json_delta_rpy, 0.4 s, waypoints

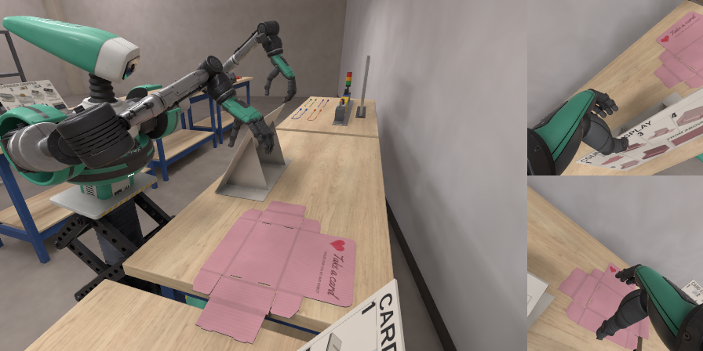R 494 55 244, 0 0 -100, 100 0 0, 96, tips 15 -12 123, 21 106 124, 4 106 125, -13 107 122, -28 104 102. L 478 366 332, -32 -1 -95, -95 1 32, 55, tips 15 -11 124, 21 -81 125, 4 -81 125, -12 -82 122, -28 -83 109. Base. Camera 771 -630 497, -30 85 -43, 95 32 -1

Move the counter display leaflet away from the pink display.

{"right": {"position": {"x": 0.0, "y": 0.0, "z": 0.4}}, "left": {"position": {"x": 1.2, "y": 2.5, "z": -8.0}, "rotation": {"roll": 0.0, "pitch": -0.1, "yaw": 0.0}, "grip": 0.45, "thumb": {"thumb_x": 0.0, "thumb_y": -6.7, "thumb_z": 0.0}, "index": {"index_x": 0.0, "index_y": 6.0, "index_z": 0.0}, "middle": {"middle_x": 0.0, "middle_y": 6.2, "middle_z": 0.0}, "ring": {"ring_x": 0.0, "ring_y": 6.2, "ring_z": 0.0}, "little": {"little_x": -0.1, "little_y": 5.6, "little_z": -0.1}}, "base": {"forward": 0.3, "left": 0.2, "turn_left": 0.0}}
